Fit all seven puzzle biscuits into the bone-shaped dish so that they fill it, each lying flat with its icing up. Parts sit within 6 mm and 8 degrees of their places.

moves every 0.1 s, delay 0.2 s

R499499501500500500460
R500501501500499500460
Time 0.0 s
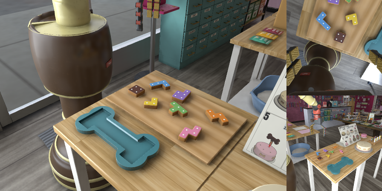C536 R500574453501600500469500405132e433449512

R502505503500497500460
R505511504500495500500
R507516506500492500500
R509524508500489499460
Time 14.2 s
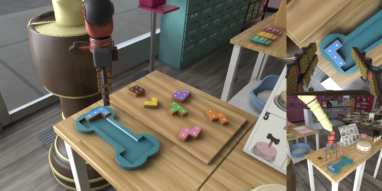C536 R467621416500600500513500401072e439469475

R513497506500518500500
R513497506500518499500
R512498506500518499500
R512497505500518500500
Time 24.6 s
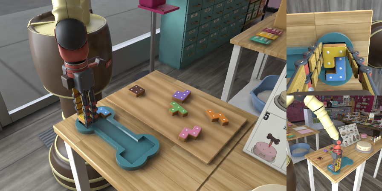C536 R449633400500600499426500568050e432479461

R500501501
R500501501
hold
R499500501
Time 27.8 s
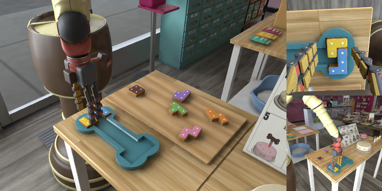C536 R454626400500600499426500567072e434476465

R534488498500498500500
R535491497500498500500
R534493496500498499500
R532495496500498499500
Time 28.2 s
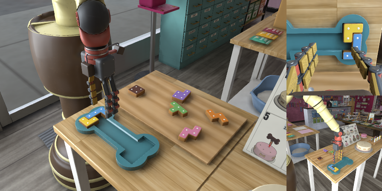C536 R469621398499600499424500565072e440475466

R532496496500498499500
R533497496500497500500
R535497496
R534498497500498499500
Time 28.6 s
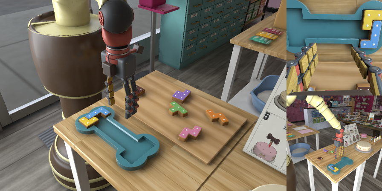C536 R482619396499600499422500563072e446478465

R533498497500498499500
R532499497500498499500
R533500498500498499500
R534501499499497499500
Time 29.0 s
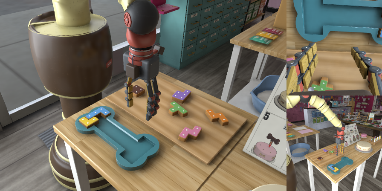C536 R499620394499600500420499560072e455483463

R534500498
R533500499500498500500
R532501499500498500500
R532502498500498499500
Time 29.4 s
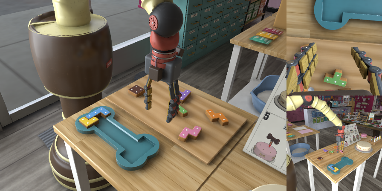C536 R512620394499600499418500557072e461487463

R533504498500497499500
R533505498
R530508498499498499500
R524510498499498499500
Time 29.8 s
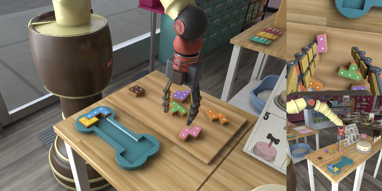C536 R529623392499600500416499554072e472497461

R515512499
R507513500
R502510501
R500505501
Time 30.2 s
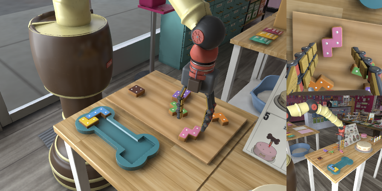C536 R537629391499600499415500553072e477504459

R499501501
hold
hold
hold
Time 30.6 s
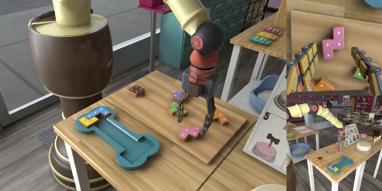C536 R537631391500600499415500553072e477505459

R500500501
R500501501
R500503500
R500504500
R499506500
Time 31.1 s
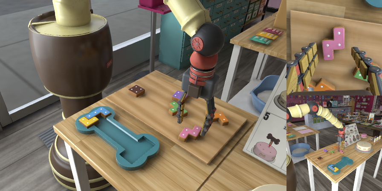C536 R537632391500600499415500553072e477506458

R499506500
R499505501
R499503502
R499501502
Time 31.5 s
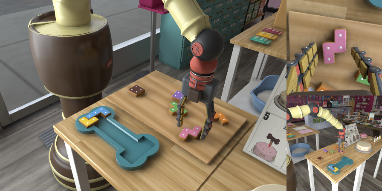C536 R537636391500600499415500553072e478509457

R500500501
hold
hold
R499498501
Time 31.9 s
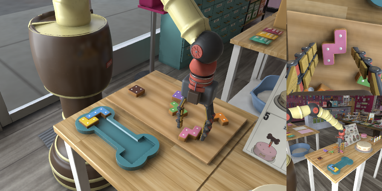C536 R537637391500600499415500553072e478509457

hold
R499498501500500500474
hold
hold
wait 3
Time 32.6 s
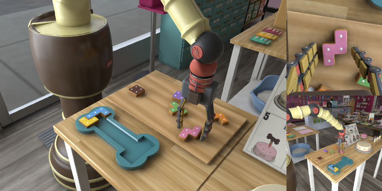C536 R537637390500600499415500553070e478509457

hold
hold
hold
R499498502500500500494
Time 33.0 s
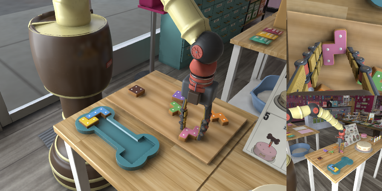C536 R537637391500600499415500553050e478509457

hold
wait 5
R500494501
R500490500
R499483500
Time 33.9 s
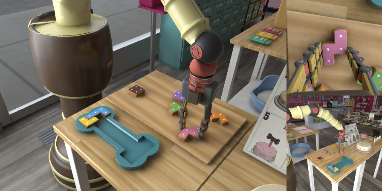C536 R537637391499600499415500553050e478509457

R497479502500501500500
R493476503500507500500
R487478503500513500500
R483481503500516500500
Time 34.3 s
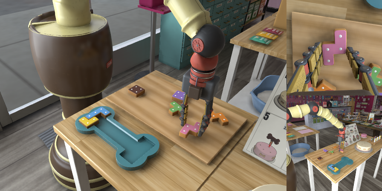C536 R537630391500600499416500554050e476504459

R480486504500517500500
R478489504500517500500
R477492505500517501500
R476494505500517501500
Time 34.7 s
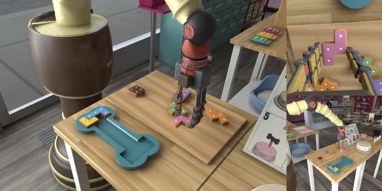C536 R529623391500600499432501573050e471496461

R476495505500517500500
R475495504500517500500
R474496504501517500500
R475496504501518500500
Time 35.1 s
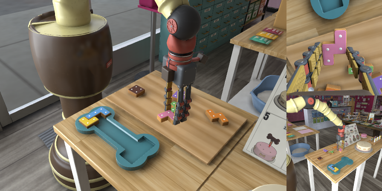C536 R519621393500600499453501588050e465490462

R475496504500518501500
R475497504500517501500
R475498504500517500500
R474499504500517500500
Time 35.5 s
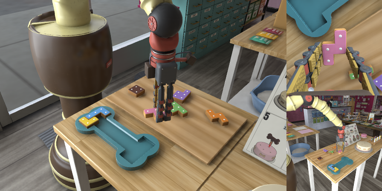C536 R508621394499600500479500598050e459486463

R475498503500517500500
R475499503500517501500
R476500504500517501500
R477500505500517501500
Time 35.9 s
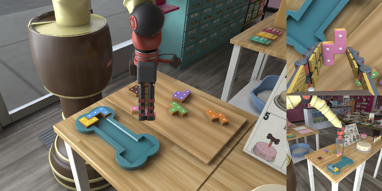C536 R497621395500600500505500600050e454483463

R476499505500517500500
R476500505500517500500
R475501504500517500500
R475501504500517501500
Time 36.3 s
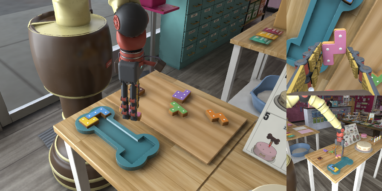C536 R486622396499600500531500595050e448480464

R475501504500518501500
R475501505499518500500
R475502506500516500500
R477504505500512500500
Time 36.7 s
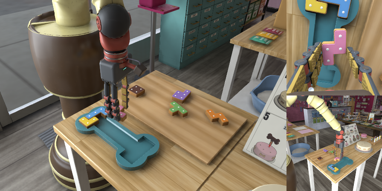C536 R475623397499600501555500583050e443478465

R479506504500507501500
R484510503
R490512502
R495512502
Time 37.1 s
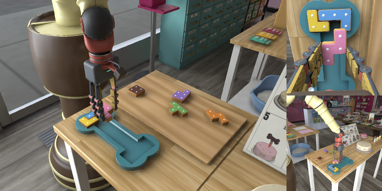C536 R466626399499600501567500574050e440478464

R498509502
R499505501
R499503501
hold
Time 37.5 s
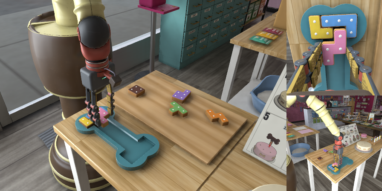C536 R464631399499600501567500574050e440481461

hold
hold
hold
R500499501500501500500
hold
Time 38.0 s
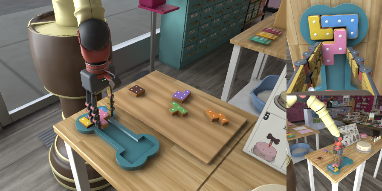C536 R464632399499600501567500574050e440482461

R500499501
hold
R499499501
R499500501
hold
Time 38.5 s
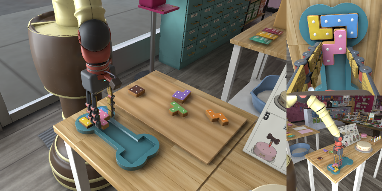C536 R464633399499600501568500573050e440482461

R500500501
R500500501
R500501501
R500501501
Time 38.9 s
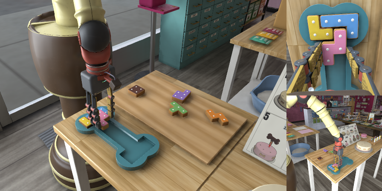C536 R464633399499600501568500573050e440482460

hold
R499500501
R499501501
R499502501
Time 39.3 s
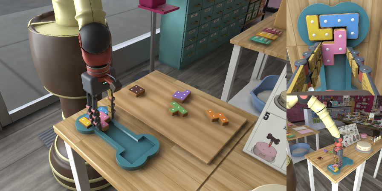C536 R464635399499600501568500573050e441483460

R500501501
R500501502
hold
hold
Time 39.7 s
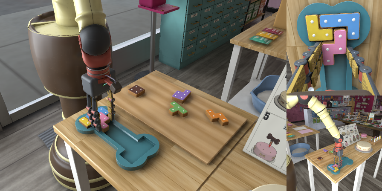C536 R464636399499600501568500573050e441484459

R499498501
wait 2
R499499501500500500514
R498500501500500500509
hold
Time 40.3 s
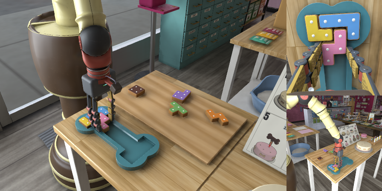C536 R464636399499600501568500573050e441484459

R499499502
hold
hold
hold
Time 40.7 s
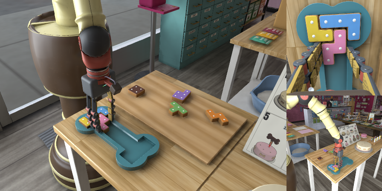C536 R464637399499600501568500573058e441484459

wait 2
R499495501499500499513
R499490501
R500483501500500500500
R502478503
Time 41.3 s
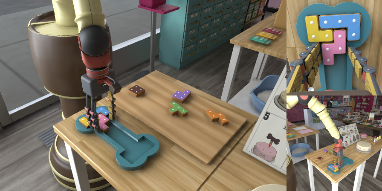C536 R464635399499600500568500573059e440483460

R508475507500495500500
R514474511500490500500
R519479513500486500500
R522485513500483500500
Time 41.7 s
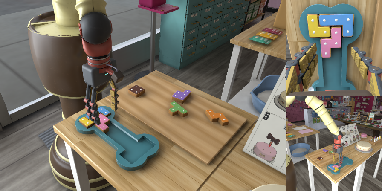C536 R467626401499600500562500578072e440477466

R523490515501482500500
R524492516501482500500
R524493516500482500500
R525494516500482499500
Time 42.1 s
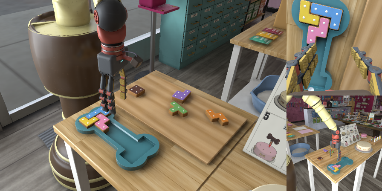C536 R478621407499600500539500592072e445474471

R526495516500482499500
R527496516500482500500
R527496516501482500500
R526497516501482500500
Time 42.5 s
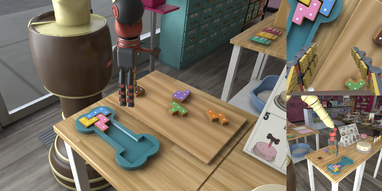C536 R489620414499600499513501599072e450473475

R525498515500482499500
R525498516500482499500
R525499516500482499500
R525500516500482500500
